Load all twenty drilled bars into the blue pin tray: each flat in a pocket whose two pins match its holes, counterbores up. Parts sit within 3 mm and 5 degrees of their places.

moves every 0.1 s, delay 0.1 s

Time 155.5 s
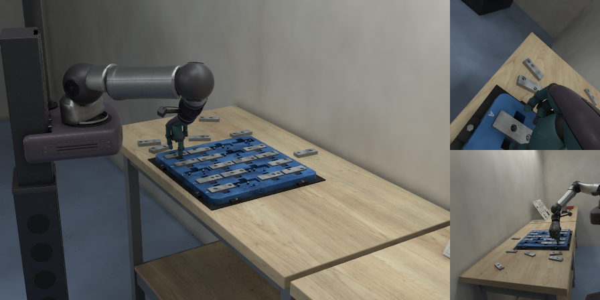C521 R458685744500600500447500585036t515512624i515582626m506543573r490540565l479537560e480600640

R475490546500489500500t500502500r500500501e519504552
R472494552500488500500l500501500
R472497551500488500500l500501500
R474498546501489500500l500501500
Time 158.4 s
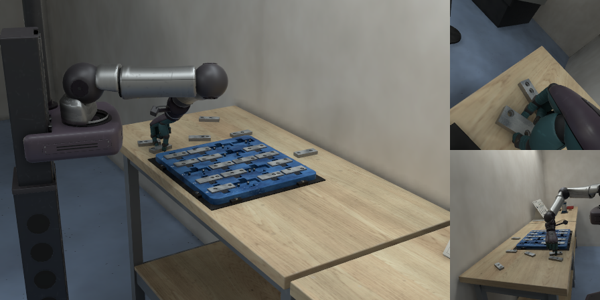C521 R442694771500600500431499572012t515527624i516565626m507543570r491540563l481536560e489609675

hold
Rl501499502
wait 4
R499495499
R500488498
R507477496500501499500
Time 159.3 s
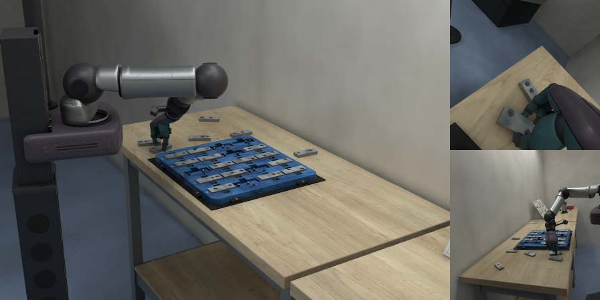C521 R442693770500600500431500572012t515528624i516565626m507543570r491541563l481534562e489608675

R518469493500502499500
R534468487500504500500e497490470
R549471481500505500500e496497459
R563480476500507500500e494505455
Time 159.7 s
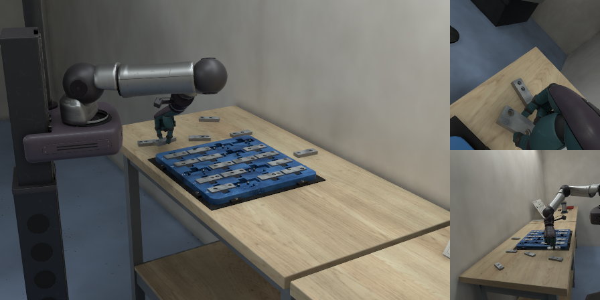C521 R451684768500600500433500574012t515528624i516566626m507543570r491541563l481534562e488604667

R572489473500507500500
R577495471500508500500
R580497470500508500500
R580498470500508500500e493511472
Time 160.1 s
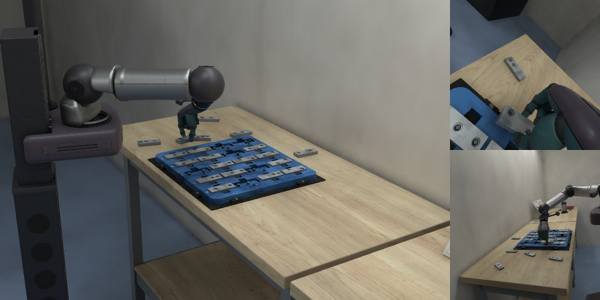C521 R470682761500600500438500579012t515528624i516566626m507543570r491541563l481534562e486606658

R579500470500508500500e495513481
R573502472500508500500e496513485
R565504476500507500500e497513491
R550508481500506500500
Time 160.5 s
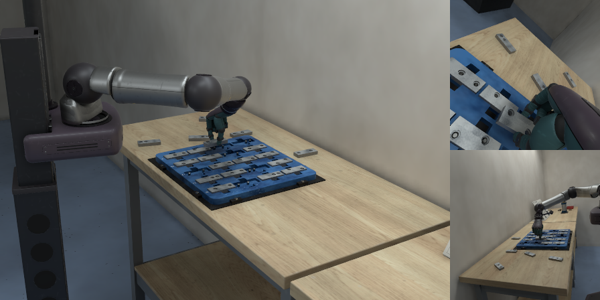C521 R494682752500600501445499584012t515528624i516566626m507543570r491541563l481534562e484610650

R535511486
R520509492
R510506496
hold
